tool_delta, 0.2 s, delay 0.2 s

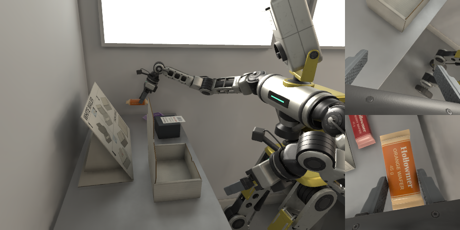R -165 432 1230, -48 88 -5, -10 0 99, 49. L 200 384 480, -38 77 52, 81 0 59, 110. Base. Camera 551, 1 39 92, 100 -3 0

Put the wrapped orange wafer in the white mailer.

R494480493501500498494 L500500500
